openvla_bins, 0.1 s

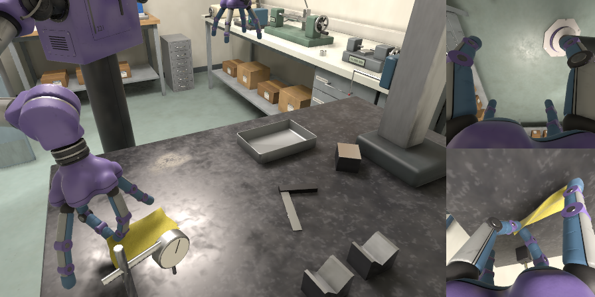R -225 179 619, 27 89 37, 88 -7 -47, 0, tips 0 -12 176, 123 0 175, 1 8 174, -116 0 177. L 58 -519 1362, 2 85 53, -39 50 -78, 195, tips 0 110 179, 110 0 179, 0 -110 179, -110 0 179. Camera 528, -2 -85 -53

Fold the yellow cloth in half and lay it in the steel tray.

125 130 130 133 133 133 1 128 128 128 128 128 128 128 128 128 128 128 128 128 128 128 128 128 128 255 128 128 128 128 128 128 128 128 128 128 128 128
